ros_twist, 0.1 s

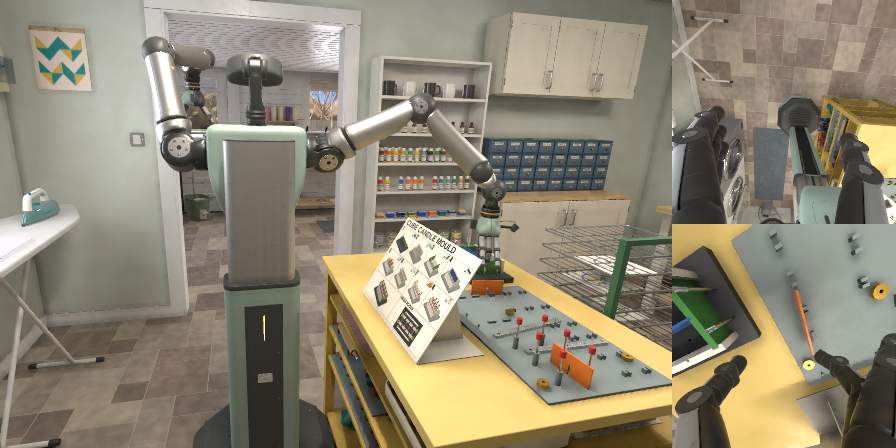R -157 -749 971, 2 2 -100, -93 37 -1, 78, tips 0 -53 145, 23 103 129, 0 43 146, -23 102 130. L 509 228 1363, 0 0 -100, 0 -100 0, 126, tips 0 76 145, 23 -74 147, 0 -74 147, -23 -74 147. Base. Camera -1301 58 1432, 94 -23 -26, -23 -97 3

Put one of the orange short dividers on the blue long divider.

right_twist: {linear: {x: -0.110, y: 0.055, z: -0.038}, angular: {x: -0.06, y: -0.03, z: 0.71}}
right_gripper: {position: 0.061}
right_thumb: {thumb_x: 0.000, thumb_y: 0.022, thumb_z: -0.004}
right_index: {index_x: 0.000, index_y: 0.000, index_z: 0.000}
right_middle: {middle_x: 0.000, middle_y: -0.042, middle_z: -0.003}
right_ring: {ring_x: 0.000, ring_y: 0.000, ring_z: 0.000}
left_twist: {linear: {x: 0.000, y: 0.000, z: 0.000}, angular: {x: 0.00, y: 0.00, z: 0.00}}
left_gripper: {position: 0.126}
left_thumb: {thumb_x: 0.000, thumb_y: 0.000, thumb_z: 0.000}
left_index: {index_x: 0.000, index_y: 0.000, index_z: 0.000}
left_middle: {middle_x: 0.000, middle_y: 0.000, middle_z: 0.000}
left_ring: {ring_x: 0.000, ring_y: 0.000, ring_z: 0.000}
cmd_vel: {linear: {x: 0.000, y: 0.000}, angular: {z: 0.00}}
